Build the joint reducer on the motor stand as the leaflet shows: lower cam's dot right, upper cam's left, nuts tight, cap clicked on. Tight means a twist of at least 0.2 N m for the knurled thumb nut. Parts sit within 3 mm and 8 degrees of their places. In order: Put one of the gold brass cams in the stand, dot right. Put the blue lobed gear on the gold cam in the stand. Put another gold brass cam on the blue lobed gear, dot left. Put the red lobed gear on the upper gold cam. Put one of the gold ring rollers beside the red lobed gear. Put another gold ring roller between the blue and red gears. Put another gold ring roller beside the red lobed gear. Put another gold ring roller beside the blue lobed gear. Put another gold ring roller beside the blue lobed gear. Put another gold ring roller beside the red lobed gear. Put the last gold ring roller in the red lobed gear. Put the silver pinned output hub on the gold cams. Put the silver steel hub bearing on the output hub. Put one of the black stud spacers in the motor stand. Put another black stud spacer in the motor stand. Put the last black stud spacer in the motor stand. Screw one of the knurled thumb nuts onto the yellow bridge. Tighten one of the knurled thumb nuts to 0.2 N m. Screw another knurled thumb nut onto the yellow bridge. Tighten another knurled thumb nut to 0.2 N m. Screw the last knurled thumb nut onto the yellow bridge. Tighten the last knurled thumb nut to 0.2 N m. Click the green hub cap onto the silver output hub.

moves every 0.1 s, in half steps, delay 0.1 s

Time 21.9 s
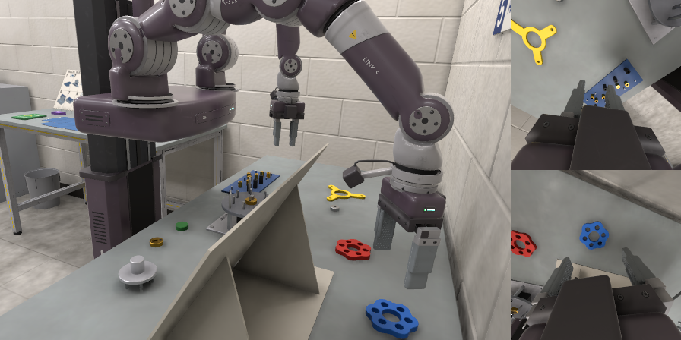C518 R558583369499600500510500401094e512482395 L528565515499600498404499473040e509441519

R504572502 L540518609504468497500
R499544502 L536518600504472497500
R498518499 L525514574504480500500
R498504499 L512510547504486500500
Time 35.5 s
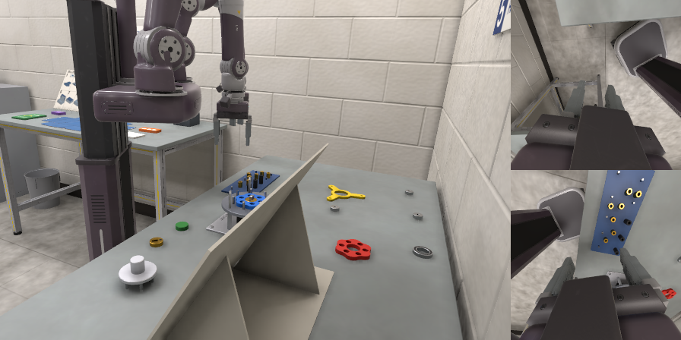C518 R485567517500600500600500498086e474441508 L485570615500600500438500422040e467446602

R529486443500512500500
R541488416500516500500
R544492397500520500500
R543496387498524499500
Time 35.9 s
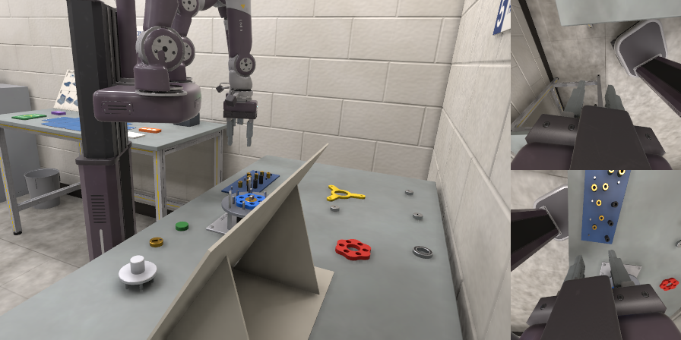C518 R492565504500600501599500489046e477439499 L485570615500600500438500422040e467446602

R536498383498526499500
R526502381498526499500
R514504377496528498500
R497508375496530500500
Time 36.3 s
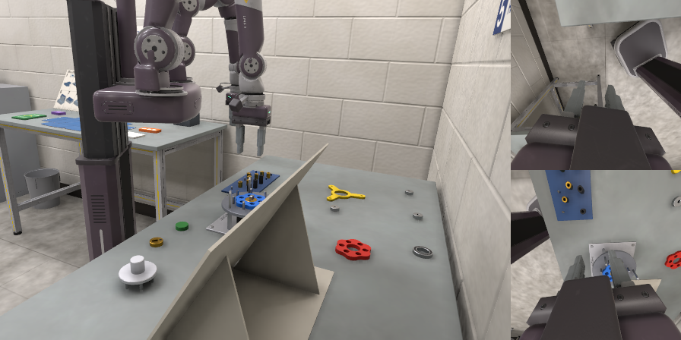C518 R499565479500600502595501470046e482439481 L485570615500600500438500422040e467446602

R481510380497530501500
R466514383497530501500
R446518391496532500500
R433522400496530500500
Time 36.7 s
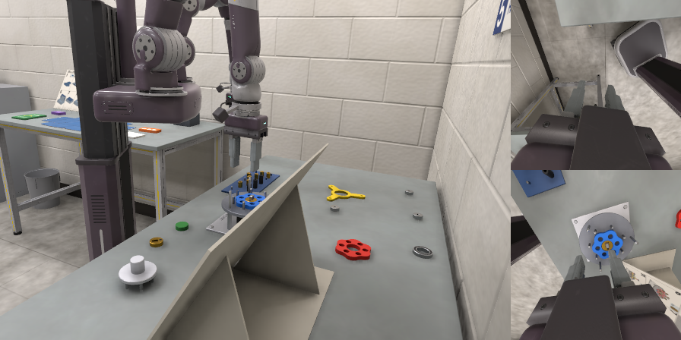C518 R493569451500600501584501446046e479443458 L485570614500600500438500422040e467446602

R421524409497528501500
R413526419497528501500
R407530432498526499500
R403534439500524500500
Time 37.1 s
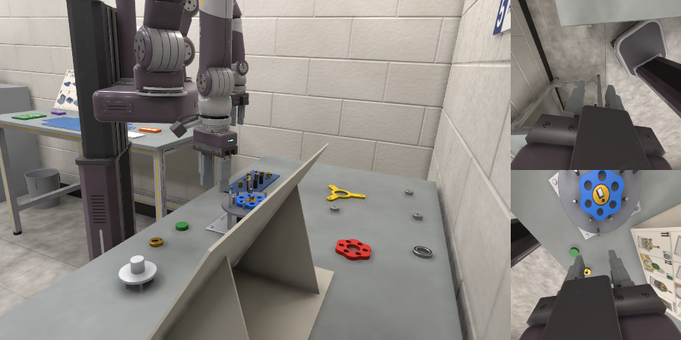C518 R477575436500600500573500432046e474446444 L485570614500600500438500422040e467446602

R403538443499522502500
R404544450497520501500e411548476
R415554460497518501500e427556458
R429562468499514502500e440562455
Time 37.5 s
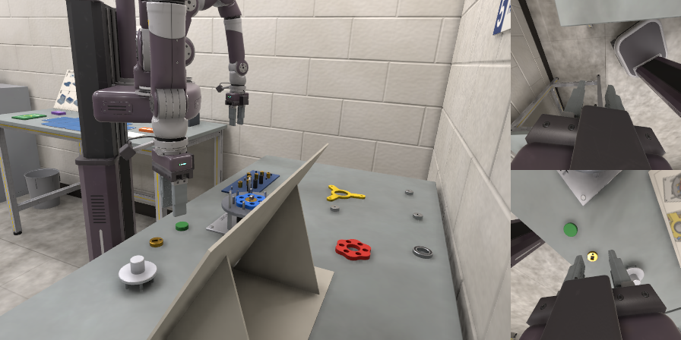C518 R454587425501600501560501420046e453459427 L484570614500600500438500422040e467446602

R456554480
R481540493496504503500
R496520498
R501506503
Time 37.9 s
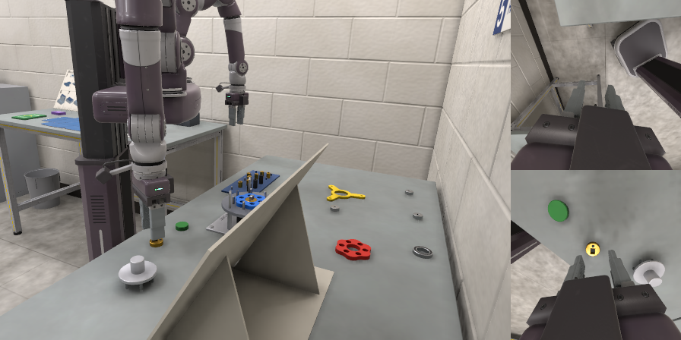C518 R448596422500600501557501418046e448468422 L484569614500600500438500422040e467446602

hold
hold
hold
hold
hold
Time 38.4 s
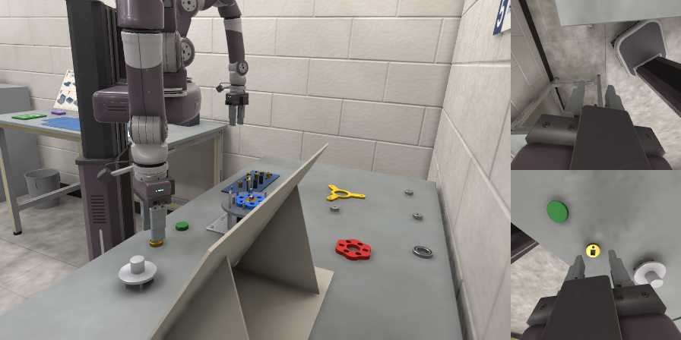C518 R448596422500600500557500418046e448469422 L485570614500600500438500422040e467446602

R499498502
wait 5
R501504503500508500500
R502510505501516498500
R503516508501526498500
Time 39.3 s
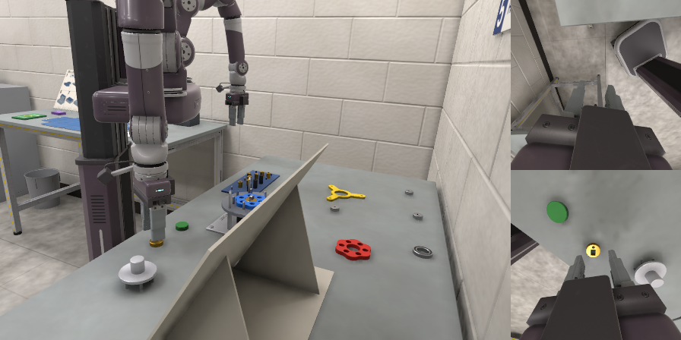C518 R448597423500600500554500416046e448470422 L485570614500600500438500422040e467446602

R504520509500530500500
R503522506500520500500
R500522504
R499512502
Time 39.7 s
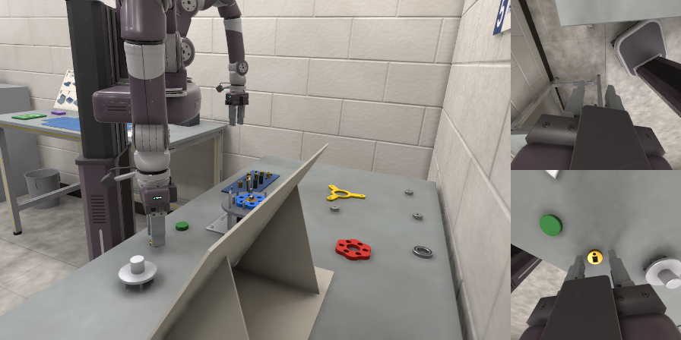C518 R449602424500600501539501408046e449475420 L485570614500600500438500422040e467446602

hold
hold
R499498502498500499460
R499500502500500500460
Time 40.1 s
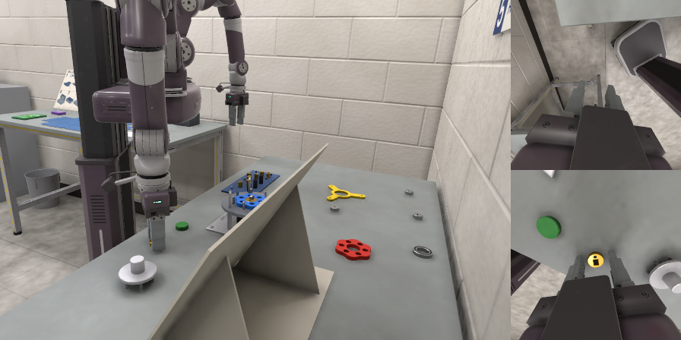C518 R449603424500600500539500408046e449475420 L485570614500600500438500422040e467446602

R500500500500500500465
hold
hold
hold
R504486502
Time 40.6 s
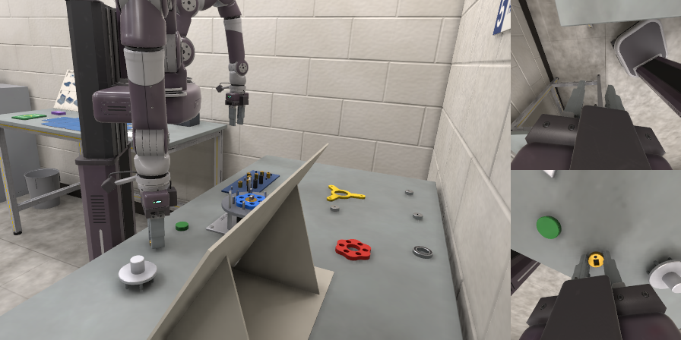C518 R449603424500600500539500408029e449475420 L485570614500600500438500422040e467446602

R508470506500496500500
R526452516500488500500
R547438527500482500500
R564430538500474500500
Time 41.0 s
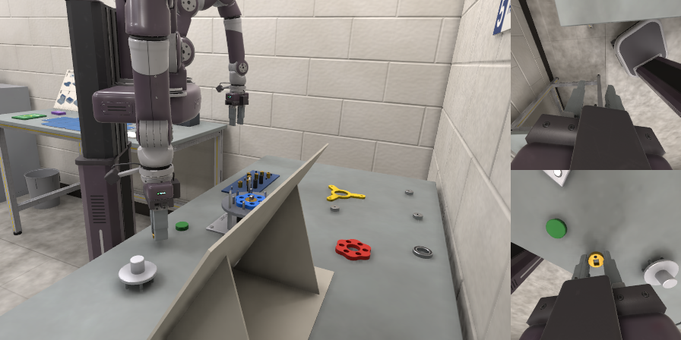C518 R453595426500600500544500410029e455465426 L484569614500600500438500422040e467446602

R575426543503468499500
R578428545503466499500
R580432546501466498500
R582438547501464498500
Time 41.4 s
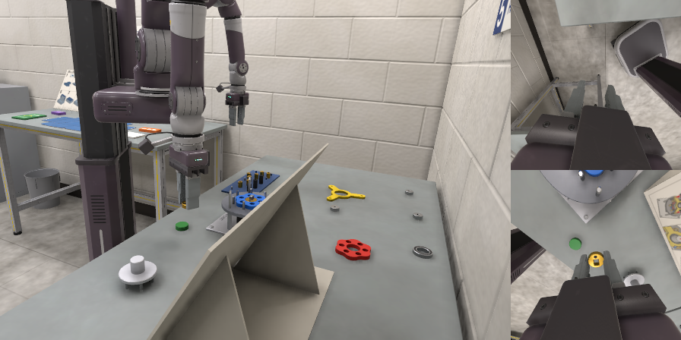C518 R467581434500600500561500421029e465454438 L485570614500600500438500422040e467446602

R583444548502464501500
R589458550502462501500
R594472553503460499500
R582502547503466499500
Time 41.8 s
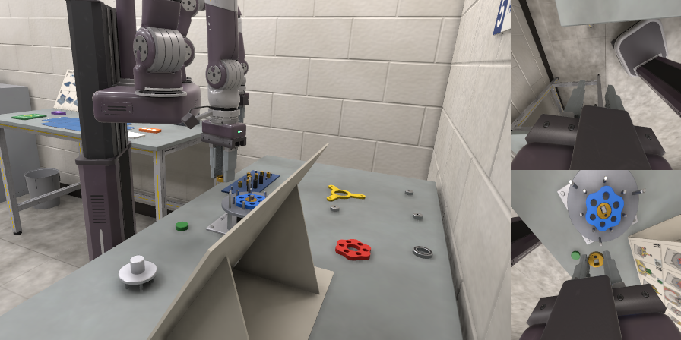C518 R489568445499600499583500444029e476443457 L485570614500600500438500422040e467446602

R563528535501474498500
R537542519502484496500
R516542508501492498500
R505532503
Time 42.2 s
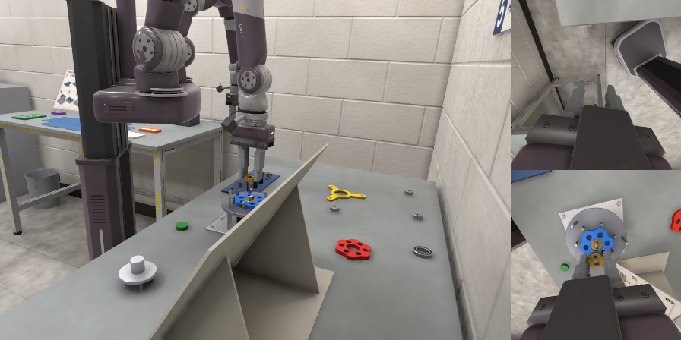C518 R500573451499600500591500458029e484448459 L485570615500600500438500422040e467446602

R501518503
R497508501501500498500
Re523498490
Re522494491
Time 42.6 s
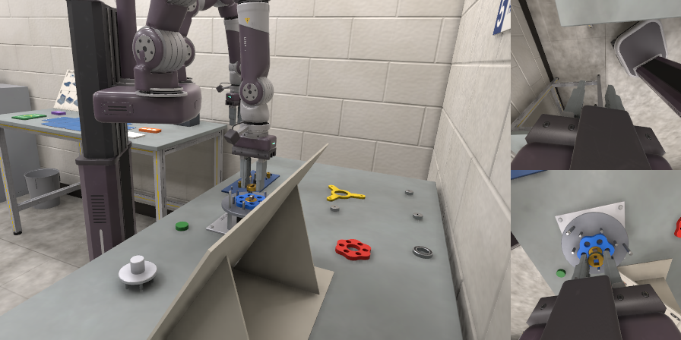C518 R501579451500600500591500459029e488452457 L485570614500600500438500422040e467446602

R500498500e518496491 Le498500499
hold
hold
hold
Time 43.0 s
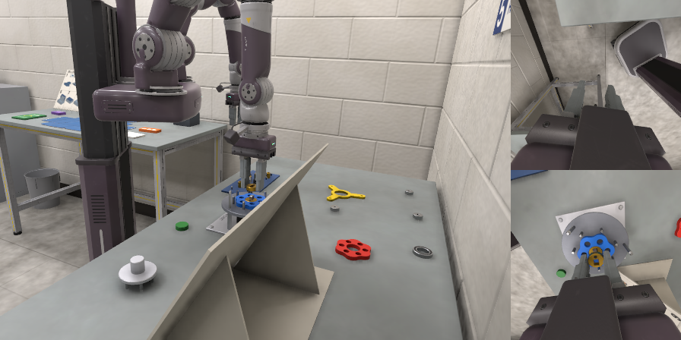C518 R501579451500600500591500459029e490452456 L485570614500600500438500422040e467446602

hold
hold
hold
R499504502
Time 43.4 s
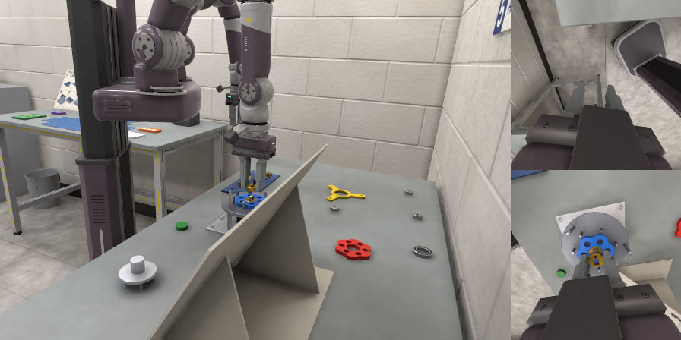C518 R501579451500600500591500459029e490452457 L485570614500600500438500422040e467446602

R498512504500498500500
R500514504500496500500
R500514504
R498516504
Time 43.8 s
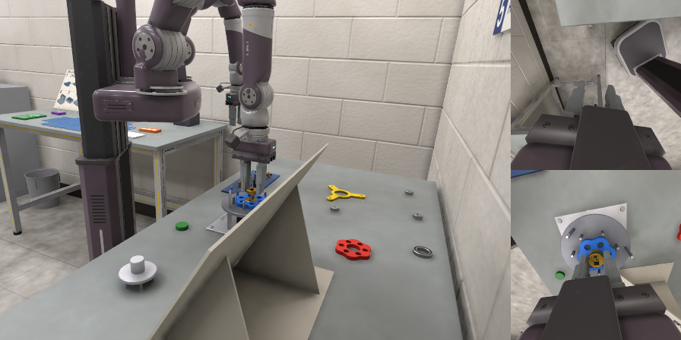C518 R501582452500600500592500461029e492455456 L485570614500600500438500422040e467446602

R499516502
R500512500
R498508499
Re521502490
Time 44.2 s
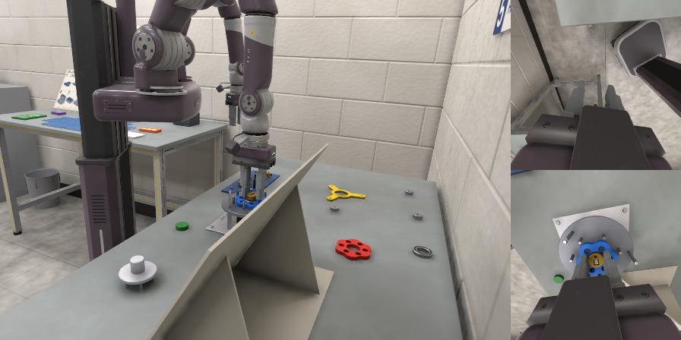C518 R501585452500600500592500461029e493458456 L485570614500600500438500422040e467446602

Re521500490
Re521500490
Re521500490
Re491504504 Le502500501
hold
R498500499500500500511
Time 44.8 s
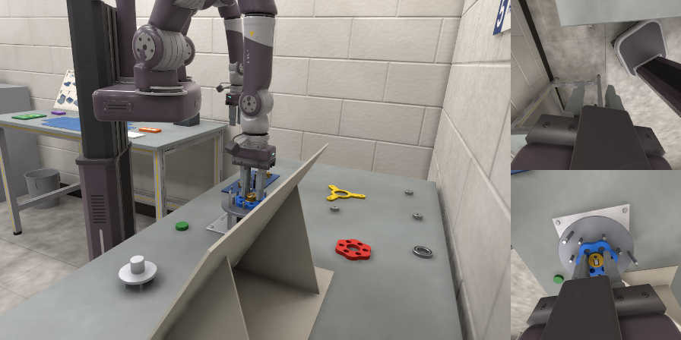C518 R501585452500600500592500461029e493458456 L485570614500600500438500422040e467446602

hold
hold
hold
hold
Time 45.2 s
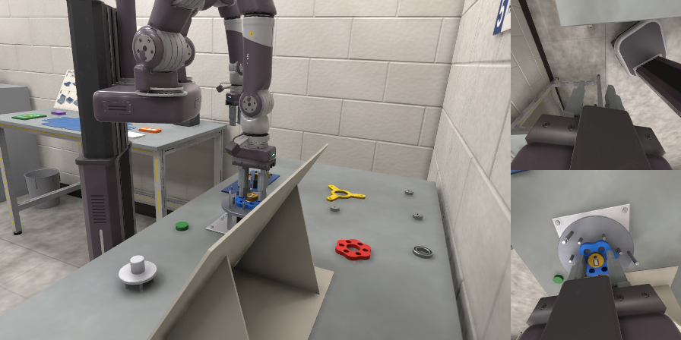C518 R501585452500600500592501461040e492458457 L485570614500600500438500422040e467446602

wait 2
R497482501
R503460499500502500500
R518440491500516500500
R540432480500534500540
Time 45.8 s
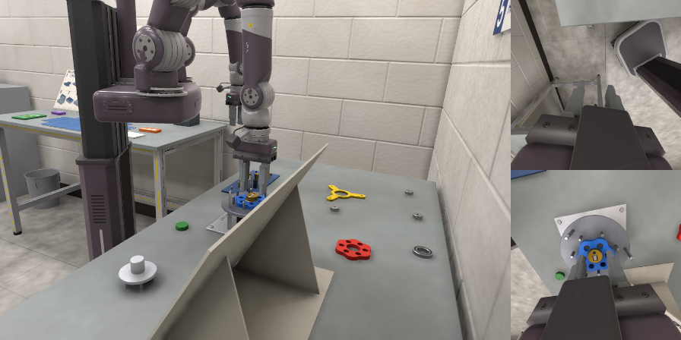C518 R503577452500600500590500456040e489452458 L485570614500600500438500422040e467446602

R568444465500558500540
R594466454500578500540
R607490445500586500522
R610510444501588498500
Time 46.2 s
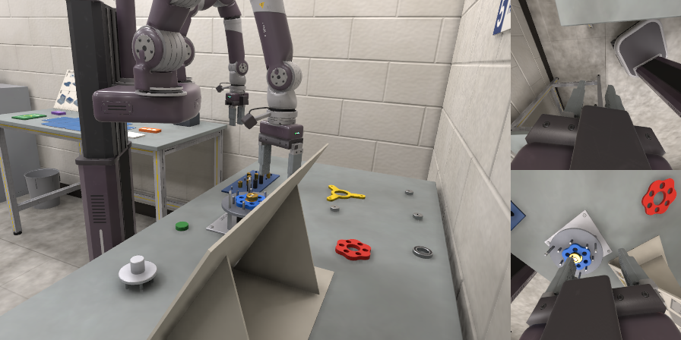C518 R522570442499600500555500416094e492451457 L485570615500600500438500422040e467446602

R609526446501588498500
R605536449499586497500
R597550451499580497500
R588562456499574497500
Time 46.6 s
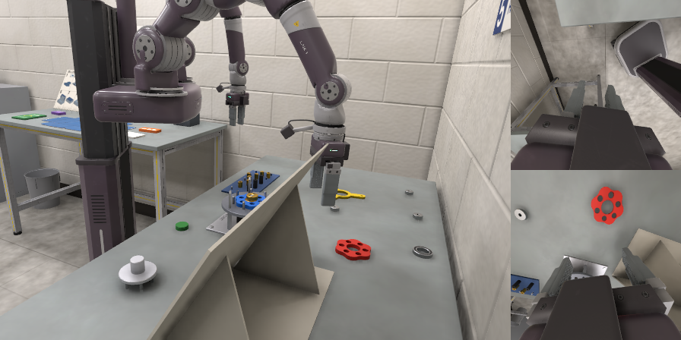C518 R543576432499600500500500400094e501463452 L485570614500600500438500422040e467446602

R573574463499562497500
R557580473499546497500
R533568483497526496500
R513546493497510496500
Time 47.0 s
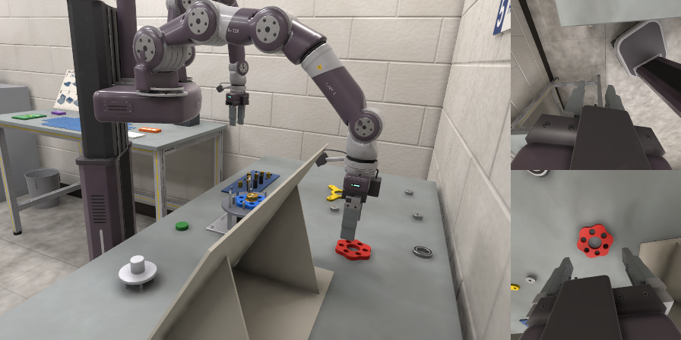C518 R558594424498600501458500409094e510491447 L485570614500600500438500422040e467446602

R501522498
R498506499499500497500
hold
hold
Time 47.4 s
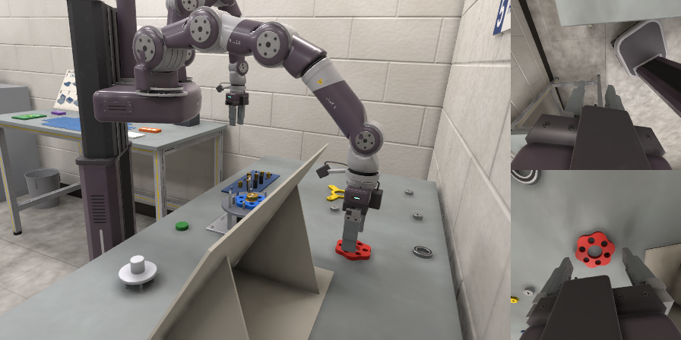C518 R558597424500600500457500410094e510494447 L485570614500600500438500422040e467446602

hold
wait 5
R496496503
hold
hold
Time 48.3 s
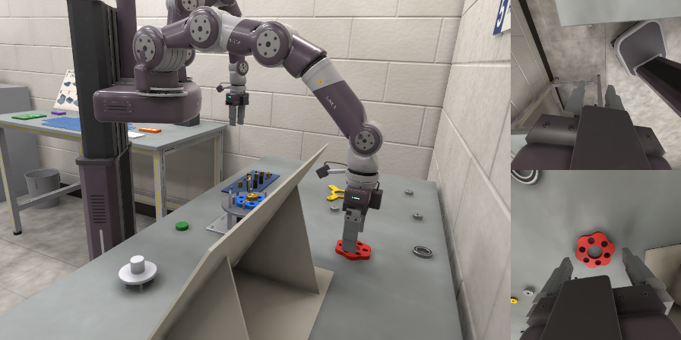C518 R558597424500600500457500410094e510494447 L485570614500600500438500422040e467446602

hold
R496512503
R495524504
R496526503
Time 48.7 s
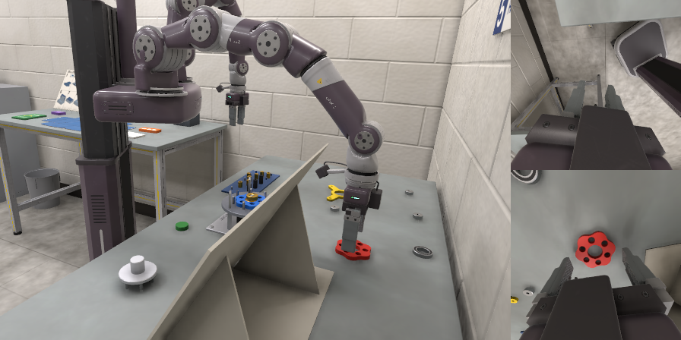C518 R558599424500600500457500410094e511496447 L485570614500600500438500422040e467446602

R497524501
R499514502
hold
hold
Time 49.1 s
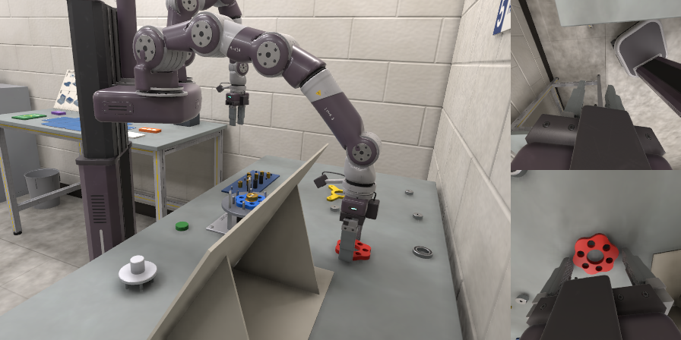C518 R558603425500600500457500410094e511499447 L485570614500600500438500422040e467446602

R497498501500500500460
R498498499500500500460
R498498499501500498460
R497498501501500498490
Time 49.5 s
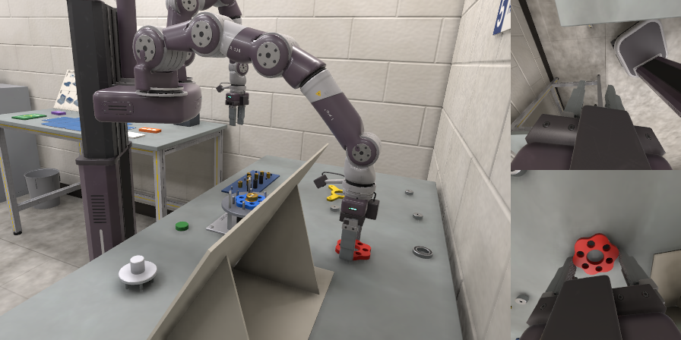C518 R558603425500600500457500410081e511499447 L485570614500600500438500422040e467446602

R497498501500500500490
R497498501500500500490
hold
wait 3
R497490501
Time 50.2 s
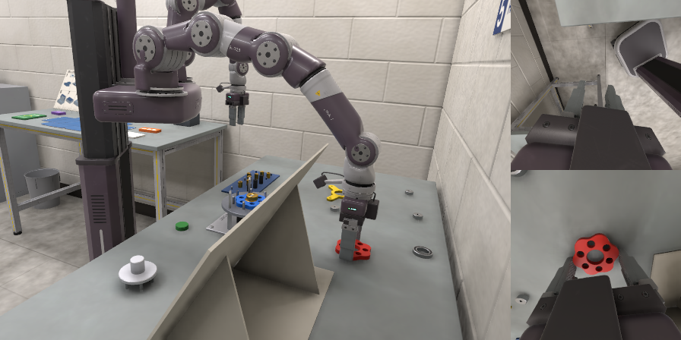C518 R557603425500600500457500410081e511499447 L485570614500600500438500422040e467446602

R494480503500504500500
R478468511500512500500
R460456520500520500500
R442440529500530500500
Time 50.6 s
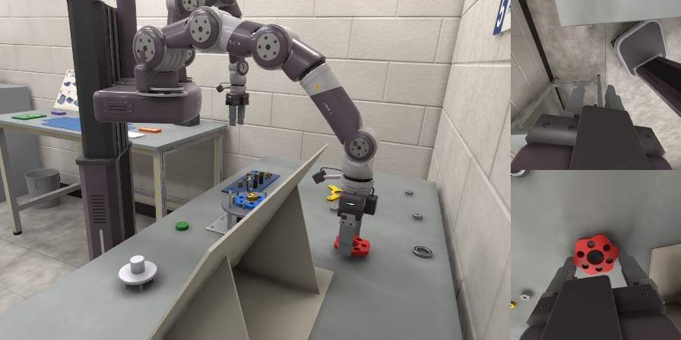C518 R554599426501600500451500413081e509489448 L485570614500600500438500422040e467446602

R430428536501538503500
R421424540501542503500
R417424543502544501500
R413428545504546502500
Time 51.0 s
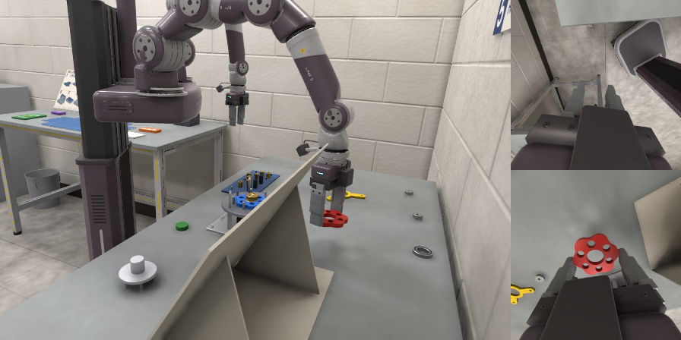C518 R540584434501600499428500430081e501466452 L485570614500600500438500422040e467446602

R411432546503548504500
R408440547501548503500
R405448548501550503500
R405468548504552502500
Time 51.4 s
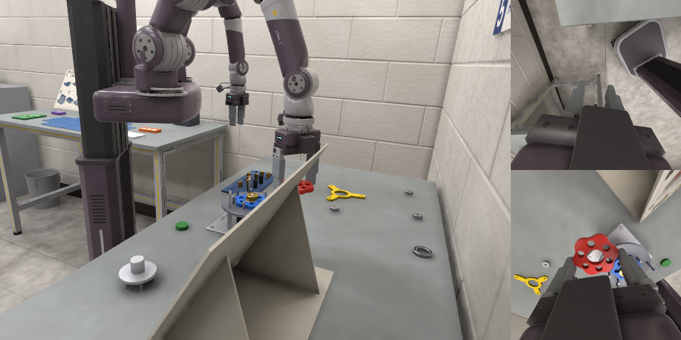C518 R523571443501600499410501456081e492452457 L485570614500600500438500422040e467446602

R408492547504550502500
R427524537501540503500
R450550523501528503500
R473556513502516501500
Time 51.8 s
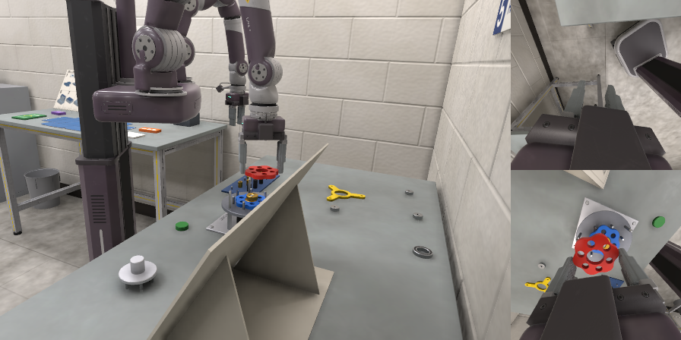C518 R503571453500600500400500493081e486448461 L484570615500600500438500422040e467446602

R488548505
R494532503
R497518501
R496508500
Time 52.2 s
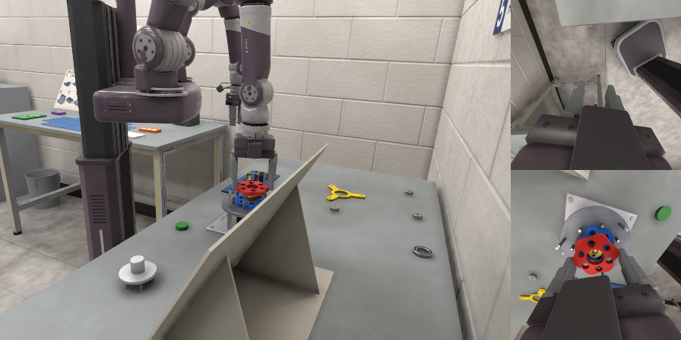C518 R501580454500600500400500497081e490454459 L485570614500600500438500422040e467446602

hold
hold
hold
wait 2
R500500500498502499500
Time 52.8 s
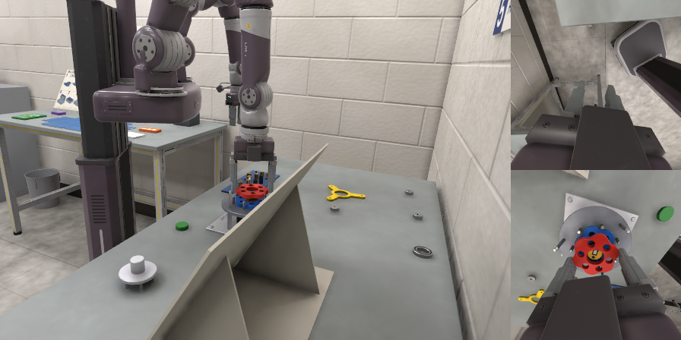C518 R501581454500600500400500497081e490455459 L485570614500600500438500422040e467446602

R500506500
R500512500
R497516501500500500500
R497514501
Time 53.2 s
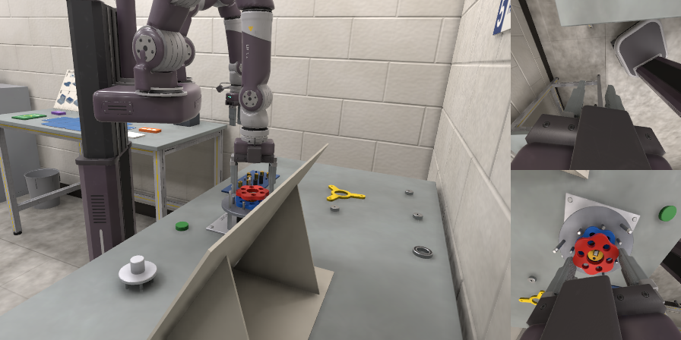C518 R501583454500600500400500498081e492457458 L485570614500600500438500422040e467446602

R498508499
R498502499
hold
hold
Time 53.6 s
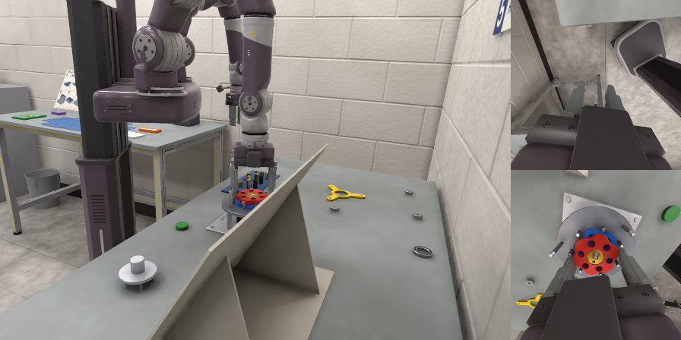C518 R501585454500600500400500498081e492458458 L485570615500600500438500422040e467446602

hold
R498500499500500500510
R498500499500500500507
hold
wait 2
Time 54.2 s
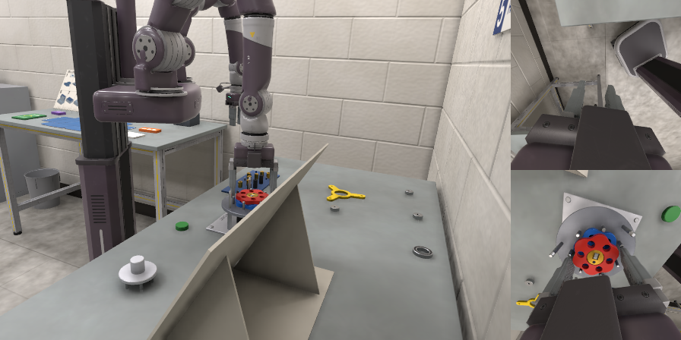C518 R501585454500600500400500498088e492458458 L485570614500600500438500422040e467446602

hold
R497482501
R497462505e474468516
R494446524500502500500e466454532
R489442551500506500460e465450550
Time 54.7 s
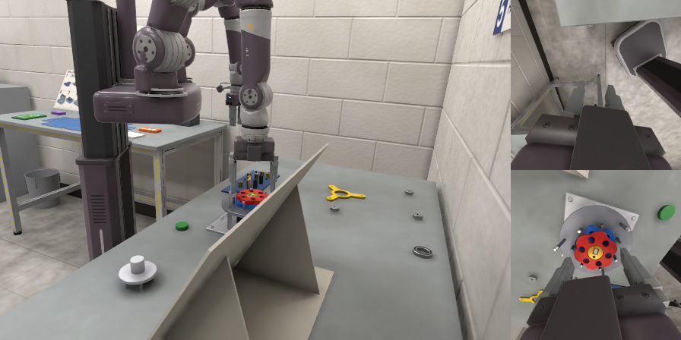C518 R501578456500600500400500499088e488452462 L485570614500600500438500422040e467446601

R484466584500510500460
R481496610502514501460e488496579 Le502500501
R480520618502516501472
R480534618502514501500
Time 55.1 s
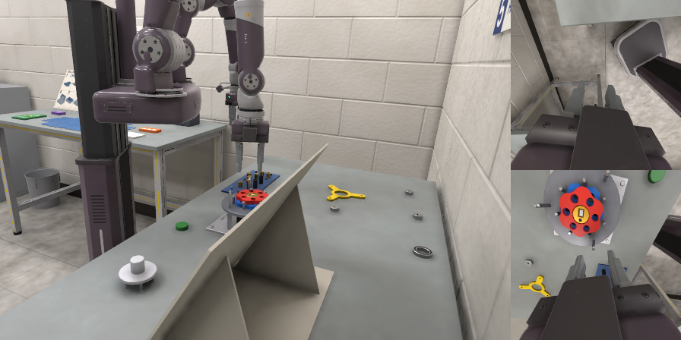C518 R498576478500600500400500509024e486449478 L485570615500600500438500422040e467446602

R481542614502514501500
R482544612500514500500
R486544610503514499500
R486542601504512500500
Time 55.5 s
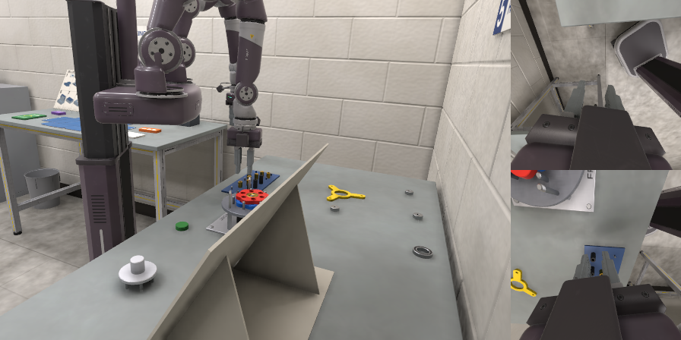C518 R494587502500600498402500519024e489459500 L485570615500600500438500422040e467446602

R488532575504510500500
R493520548
R499508524503502499500
Re457510475 Le500500500
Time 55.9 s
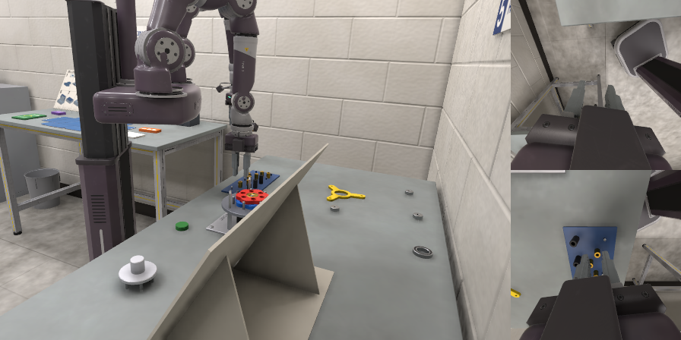C518 R492592513500600499403500523024e486464509 L485570615500600500438500422040e467446602

Re458508469 Le500500500
Re459508470 Le500500500
Re460508473 Le500500500
Re462508474 Le500500500
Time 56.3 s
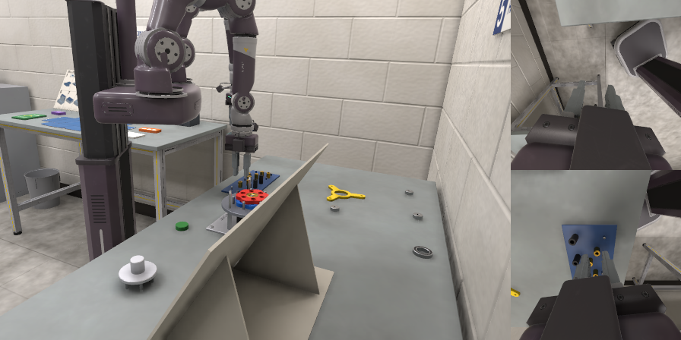C518 R492592513500600500403500524024e485465509 L485570615500600500438500422040e467446602

R501500498
R502500496
Re464508474 Le500500500
Re461508475 Le500500500
